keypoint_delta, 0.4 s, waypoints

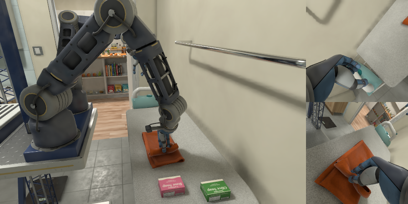R 37 436 610, 4 98 -17, -20 18 96, 2, tips 12 30 106, 19 43 106, 2 45 107, -11 38 103. L -92 232 1098, -26 97 -5, -95 -26 -17, 33, tips 12 -16 104, 18 -62 106, 3 -63 105, -10 -63 102. Camera 1355, 0 36 93, 100 1 0

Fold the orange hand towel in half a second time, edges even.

R504500489500500505502498496t502521493i498489495m501493496r500500500 L500500500t500501500i500500500m500500500r500500500
